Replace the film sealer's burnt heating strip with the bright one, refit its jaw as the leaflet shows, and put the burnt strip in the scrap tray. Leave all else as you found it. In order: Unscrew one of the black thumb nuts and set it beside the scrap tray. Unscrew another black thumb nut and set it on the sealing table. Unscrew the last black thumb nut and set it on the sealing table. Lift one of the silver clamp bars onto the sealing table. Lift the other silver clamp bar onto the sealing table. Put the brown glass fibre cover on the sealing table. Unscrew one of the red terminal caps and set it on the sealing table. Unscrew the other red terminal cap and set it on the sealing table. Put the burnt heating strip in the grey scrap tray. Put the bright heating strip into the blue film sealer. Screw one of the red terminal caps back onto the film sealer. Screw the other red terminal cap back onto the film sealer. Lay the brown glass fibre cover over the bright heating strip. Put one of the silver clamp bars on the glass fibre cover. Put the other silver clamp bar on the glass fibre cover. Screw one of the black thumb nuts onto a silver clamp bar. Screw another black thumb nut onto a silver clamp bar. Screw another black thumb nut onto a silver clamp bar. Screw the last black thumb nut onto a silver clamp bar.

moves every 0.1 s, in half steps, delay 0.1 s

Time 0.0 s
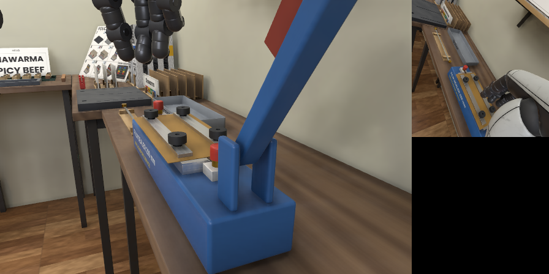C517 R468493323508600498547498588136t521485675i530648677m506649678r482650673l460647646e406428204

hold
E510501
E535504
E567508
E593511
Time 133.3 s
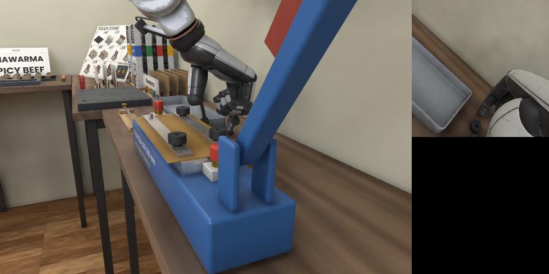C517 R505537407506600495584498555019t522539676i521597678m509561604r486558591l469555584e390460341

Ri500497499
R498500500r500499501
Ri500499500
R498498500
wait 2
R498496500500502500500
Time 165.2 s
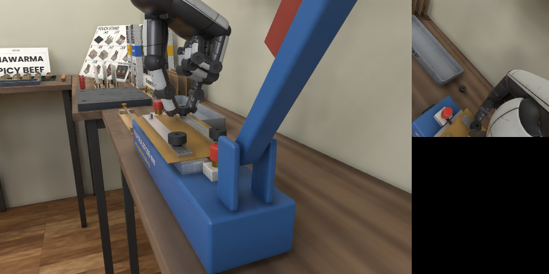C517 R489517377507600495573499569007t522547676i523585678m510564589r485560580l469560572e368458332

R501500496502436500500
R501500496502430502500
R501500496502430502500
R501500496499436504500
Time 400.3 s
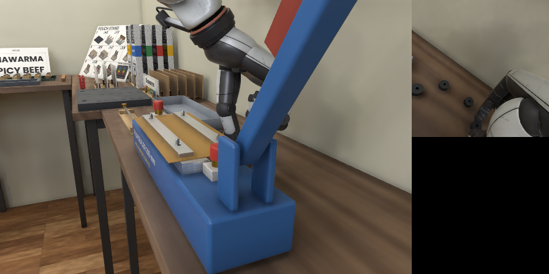C517 R518535375505600493592498539006t522548677i522585678m509564589r486560580l469559572e391460337

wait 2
R498500500
R500502500
R500504500
R498502500
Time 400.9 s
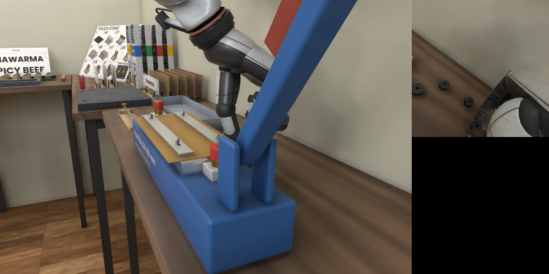C517 R518535375505600494592498539006t522548677i522585678m509564589r486560580l469559572e391460337

hold
R498500500
R498502500
R498502500
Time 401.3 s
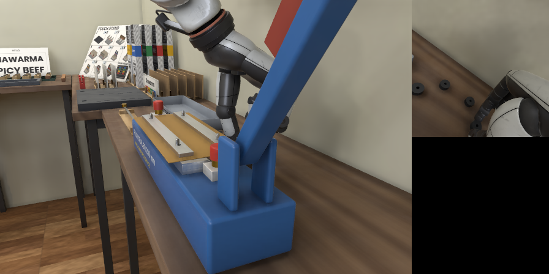C517 R518536375505600494592498539006t522548677i522585678m509564589r486560580l469559572e391460337

R498502500
R498502500
R498502500
R498502500i501488496r499501499l501501500
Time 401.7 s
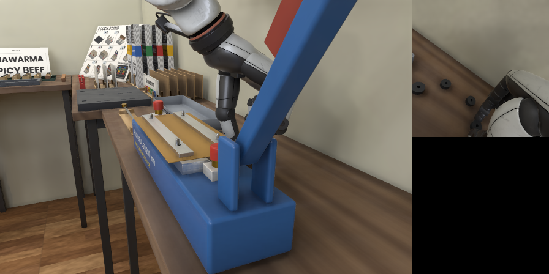C517 R518537376505600494592498539006t522548677i522585678m509564589r486560580l469559572e392460337

R496502499
R498498500
R498498498
hold
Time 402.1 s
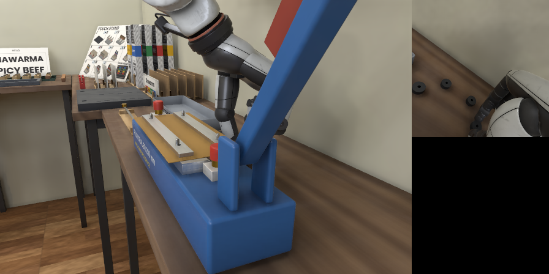C517 R518537376505600494592498539006t522547677i522584678m509564589r485561579l469560572e391460337

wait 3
Rt500508498i501491498
R498498500t500503499i500496499
Rt500499500i500501500l500500501
Rt500499500l500500501
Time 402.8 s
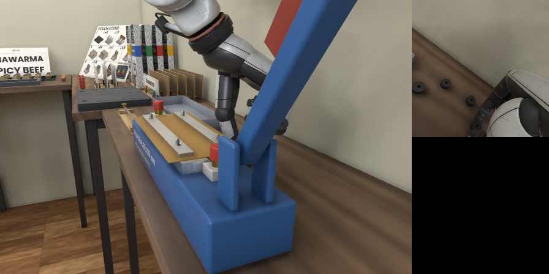C517 R518537376505600494592498539006t521547677i522584678m509564589r485561579l469560572e391460337

Rt500499500i500502500l501500500
Rt500498500i499502500l501500500
Rt500496500i499505500m500500501r500500501
Rt500494500i499509500m500500503r500499502l500500504
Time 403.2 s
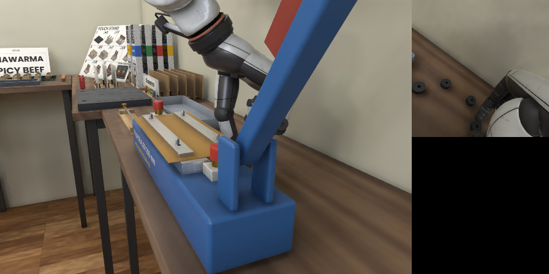C517 R518537376505600494592498539009t521545677i522586678m509564589r485561579l469560572e391460337

Ri499507500m500498510r500497509l501497507
Ri500503500m500498512r500498505l501496509
Rm500500507r501496506l501498505
Rm500501505r501498505l501500502
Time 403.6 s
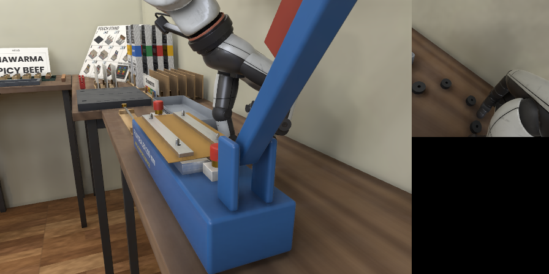C517 R518537376505600494592498539018t521539677i521595678m509562598r485558586l469557579e391460337

Rr500498504l501500502
Rm499499504r500500503l500500502
Rr500501502l500500502
Rr500501502l500499502
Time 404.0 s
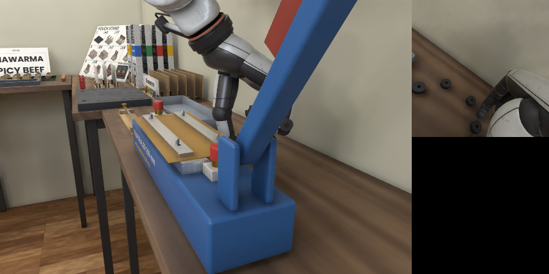C517 R518537376505600494592498539019t521538677i522595678m509562604r486556592l469556583e391460337

Rm500500501l501499501
hold
R498490498i499498499
R500480498
R498466498i499500500
R493454495
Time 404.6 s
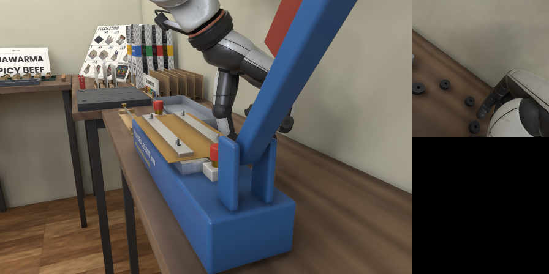C517 R518535375505600494592498539018t521538677i521593678m509562605r486556593l470555584e391460336

R484440489
R475434481
R466432475i500499500
R459440470500498502500
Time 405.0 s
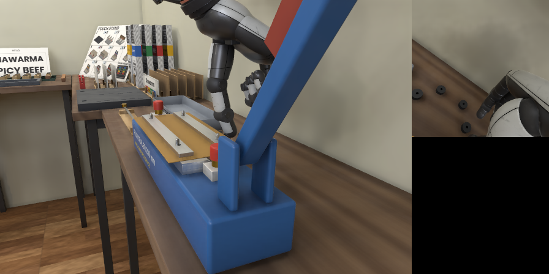C517 R515523373506600494592497539018t521538677i521595678m509562605r486556593l470555584e386459335

R453448467
R449458466
R447474466
R451490471
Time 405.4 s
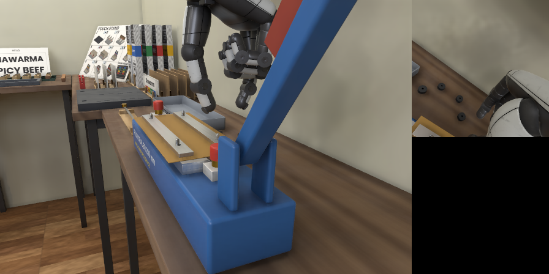C517 R505512366506600494592497540018t521538677i521594678m509562605r486556593l470555584e376458333

R462502477
R475504481
R488504490
hold
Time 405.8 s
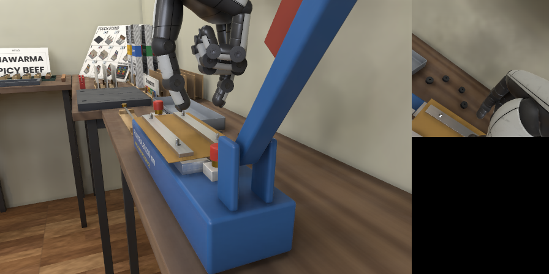C517 R497511361505600494592497540018t521538677i521594678m509562605r486556593l470555584e367458332

hold
hold
hold
hold
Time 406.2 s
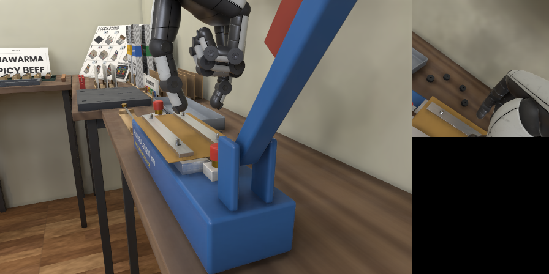C517 R497512361505600494592498540018t521538677i521594678m509562605r486556593l470555584e367458332

Rt500497501i499505501
Rt500482503i499521503
Rt500463502i499538501
Rt501458499i500539498
Rt500466495i501530495
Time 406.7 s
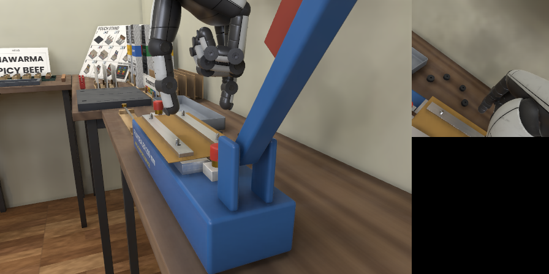C517 R497512361505600493592498540050t521518680i520618681m509562605r486556593l470555584e367458332

Rt500482496
Ri501506498
hold
hold
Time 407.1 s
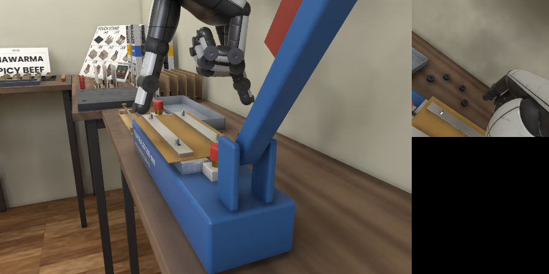C517 R497512361505600494592498540098t521485675i521646677m509562605r486556593l470555584e367458332

hold
hold
Rt500509502i500497501
R498498498t500515502i500491501
Rt501515501i500490500
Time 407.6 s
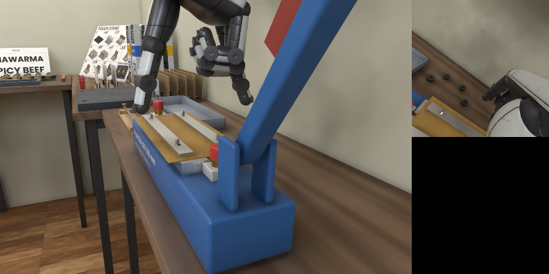C517 R497512361505600494592498540095t521487676i522643678m509562605r486556593l470555584e367458332

Rt501510500i500491499
Rt500510499i500491499
Rt500511500i500488500
Rt500512500i500487500
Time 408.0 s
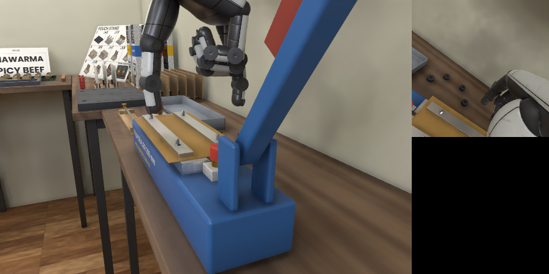C517 R497512361505600494592498540070t522504677i522629678m509562605r486556593l470555584e367458332

Rt500511500i500487499
Rt500510496i500488491
Rt500509493i501488483
Rt501509485i502489481
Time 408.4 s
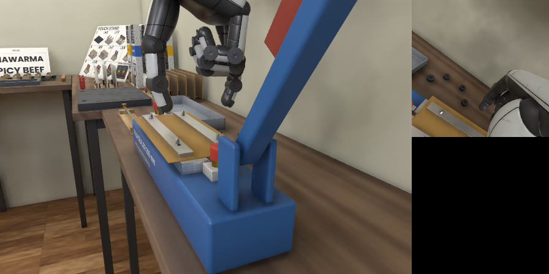C517 R497512361505600494592498540045t522520676i522610675m509562605r486556593l470555584e367458332

Rt501507486i502490489
Rt500502492i501490496
Rt501505493i501494500
Rt501510495i500496500
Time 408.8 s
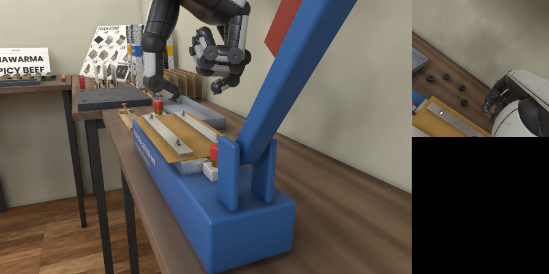C517 R497512361505600494592498540028t523530660i524596657m509562605r486556593l470555584e367458332

Rt501511496
Rt499498501i500497499r500501500
Rt500497500i500499500
Rt501500499
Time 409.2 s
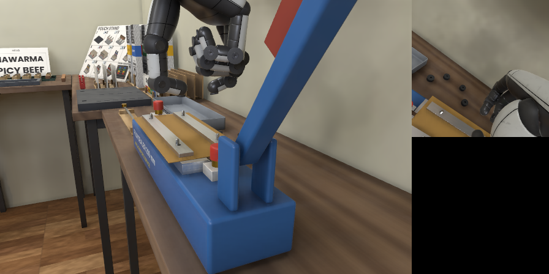C517 R497512361505600494592498540017t523538655i524592657m509562605r486557593l470555584e367458332

Rt501504498i500498499m500500499
R500500498t501505499i500500499m500500501
Rm500500501
R500502500i500501500
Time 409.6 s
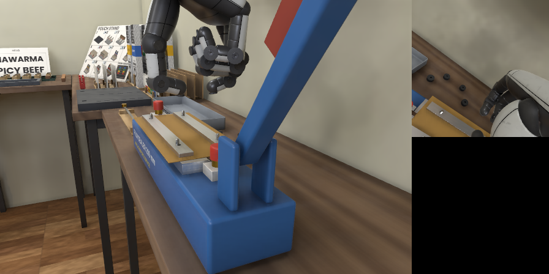C517 R497512361505600493592498540016t524539654i525591656m509561605r486557593l470555584e367458332

R500504500
R500504500
R500504500
R500506500
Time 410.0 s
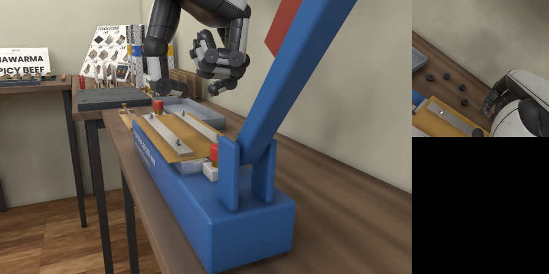C517 R497512361505600494592498540014t524541654i525592656m509561606r486557593l470555584e368458332

R498506498
R498506498
R498504498
R498504500
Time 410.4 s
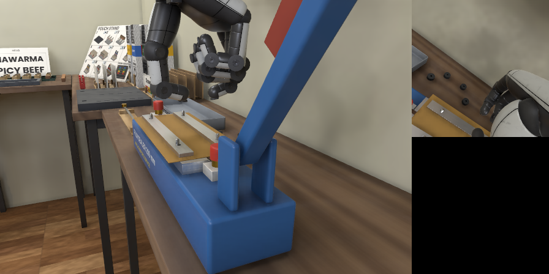C517 R497514360505600494592498540014t524541654i525592656m509561606r486557593l470555584e368458332

R498504500
hold
hold
hold
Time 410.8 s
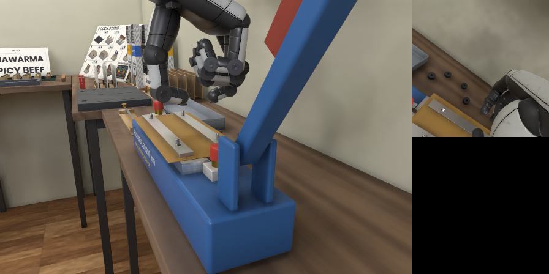C517 R497515361505600494592498540014t524541654i525592656m509561606r486557593l470555584e367458332

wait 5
R500504500
R502508498
R500516498
R498520498
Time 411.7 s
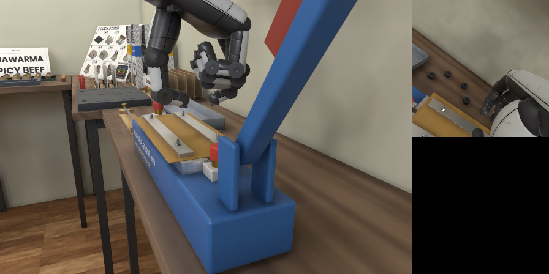C517 R497516360505600493592498540014t524541654i525592656m509561606r486557593l470555584e368458332

R498522498
R500522498
R500518498
R500512500
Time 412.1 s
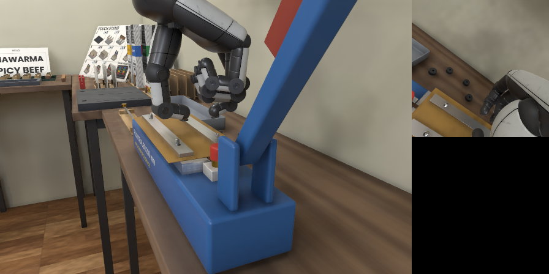C517 R497521360504600494592498540014t524541654i525592656m509561606r486557593l470555584e368458332

hold
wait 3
R500500500
R500502500
R498504500
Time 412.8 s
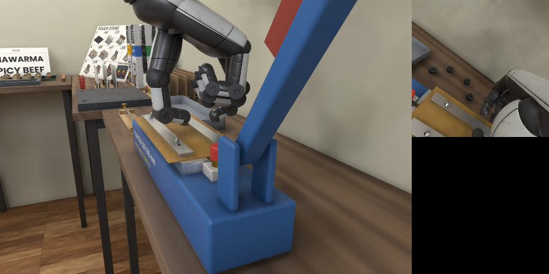C517 R497522360505600493592498540014t524541654i525592656m509561606r486557593l470555584e368458332

hold
R498502498
R498502498
R498502498
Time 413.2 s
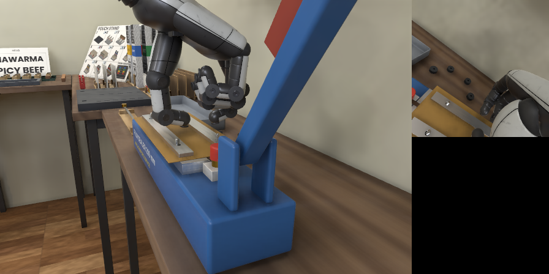C517 R497523360505600493592498540014t524541654i525592656m509561606r486557593l470555584e368458332

R500502500
R500504500
hold
R498502498
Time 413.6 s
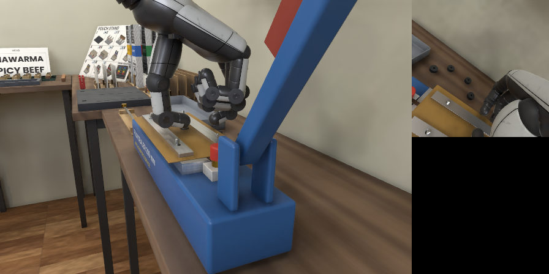C517 R497524360505600494592498540014t524541654i525592656m509561606r486557593l470555584e368458332

R498502498
R498504500
hold
R498502500i500500501
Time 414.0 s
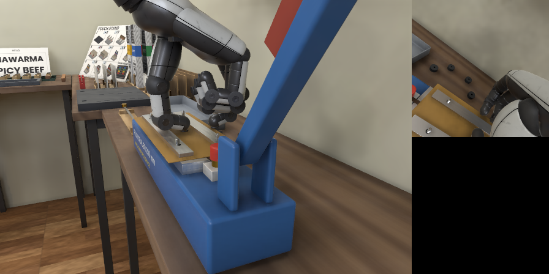C517 R497524360505600494592498540014t524541654i525592656m509561606r486557593l470555584e368458332

R498498500
hold
R500500500
hold
Ri499500500
hold
